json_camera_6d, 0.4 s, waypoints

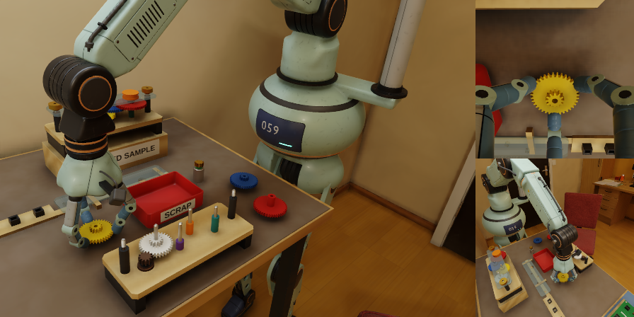R -242 119 638, -10 87 48, -97 3 -25, 48, tips 0 -32 146, 28 16 146, -27 15 146. Base. Camera 452, 10 -87 -48
{"arm": {"position": [-0.242, 0.119, 0.638], "rotation": [0.234, 0.491, -0.839, -0.967, 0.031, -0.252], "gripper": 0.048, "thumb": [0.000, -0.032, 0.146], "index": [0.028, 0.016, 0.146], "middle": [-0.027, 0.015, 0.146]}, "base": [0.000, 0.000, 0.000]}

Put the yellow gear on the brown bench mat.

{"arm": {"position": [-0.242, 0.118, 0.638], "rotation": [0.238, 0.490, -0.839, -0.966, 0.032, -0.256], "gripper": 0.053, "thumb": [0.000, -0.036, 0.146], "index": [0.031, 0.018, 0.146], "middle": [-0.030, 0.017, 0.146]}, "base": [0.000, 0.000, 0.000]}
